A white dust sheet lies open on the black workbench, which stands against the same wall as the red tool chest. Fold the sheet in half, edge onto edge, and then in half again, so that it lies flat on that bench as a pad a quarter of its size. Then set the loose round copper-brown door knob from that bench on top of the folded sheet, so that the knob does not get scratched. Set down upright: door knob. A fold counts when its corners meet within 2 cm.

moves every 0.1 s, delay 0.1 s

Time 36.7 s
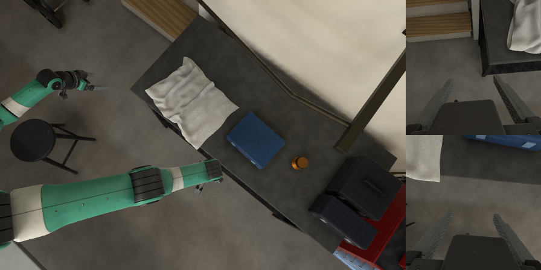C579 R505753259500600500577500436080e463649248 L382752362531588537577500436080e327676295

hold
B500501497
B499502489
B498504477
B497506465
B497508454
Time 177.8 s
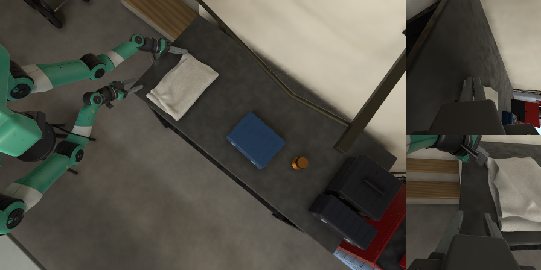C579 R419776369556562555570500428040e367730278 L477780412587549507550413497002e384728367

hold
hold
R520495498502494498486
R539489496505489496472
R557485494506485495500
R561483494507484494500
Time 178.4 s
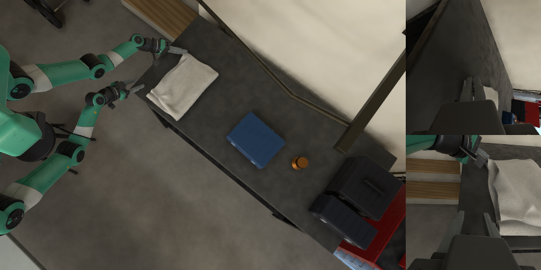C579 R425775369553560559574500433022e372731275 L477780412587549507550413497002e384728367

R546486496506488495500
R528491497
hold
hold
hold
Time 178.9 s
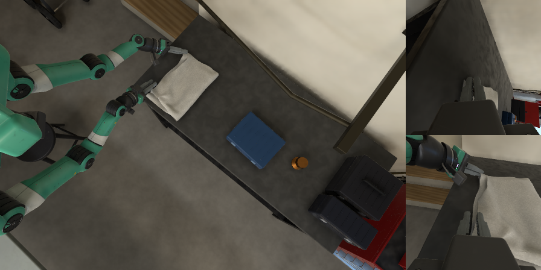C579 R439771368548554569582500443012e379730272 L477780412587549507550413497002e384728367

hold
R500500500
R500499500 L500499500e499505498
Re500508500 Le497512497
Re500514499 Le496520495
Re500519499 Le495525495
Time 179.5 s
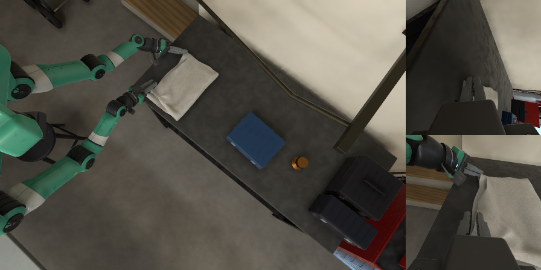C579 R439770368548554569582500443012e379732272 L477780412587549507550413497002e383731366

Re500522500 Le495528495
Re500521500 Le496527496
R500500500e500519501 L500501500e497523497
Re501513501 Le499516498
hold
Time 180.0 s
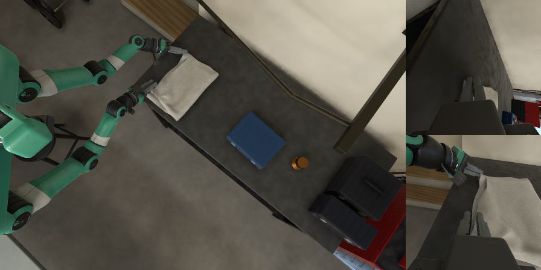C579 R439770368548554569582500443012e379740272 L477780412587549507550413497002e382740365

L500500500
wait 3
R501501499 L502500498 B500500502
R504500496500501500500 L506500495500501500500 B500500505
R507500493500502500500 L511500490500502500500 B500500510
R510500490500503500500 L515500486500503500500 B500500514
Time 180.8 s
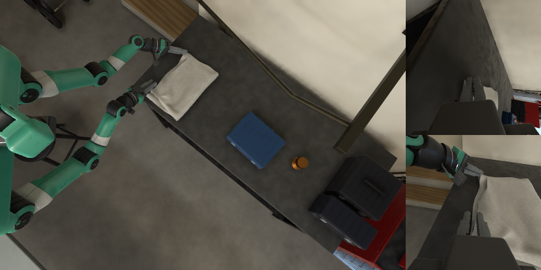C579 R439770368548554570582500443012e379741272 L477780412587549507550413497002e381741365

R513500487500504500500 L519500481500504500500 B500500518
R515501485500505500500 L523500478500505500500 B500500520
R517500483500506500500 L525500475500506500500 B500500522
R518501482500506500500 L526500475500506500500 B500500522
R518500482500506500500 L526500475500506500500 B500500521
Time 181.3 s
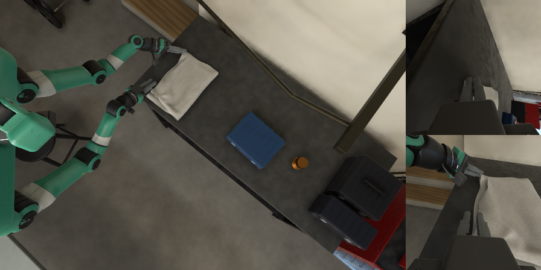C579 R438770369547554570583500444012e380742272 L476780413587549508550413498002e380738366

R516500484500505500500 L524500476500505500500 B500500519
R514500486500505500500 L521500479500505500500 B500500517
R512500488 L517500483 B500500513
R508500491500503500500 L512500488500503500500 B500500509
R505500495 L508500493
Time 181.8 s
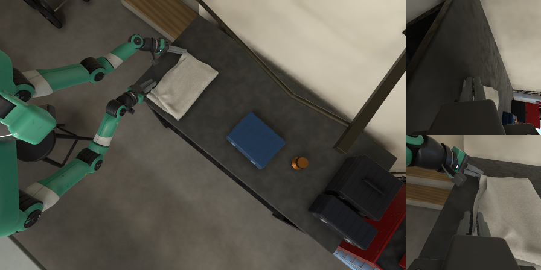C579 R438770368547554570583500444012e382744271 L476780413587549508550413497002e380735367

hold
hold
hold
R500500500
hold
hold
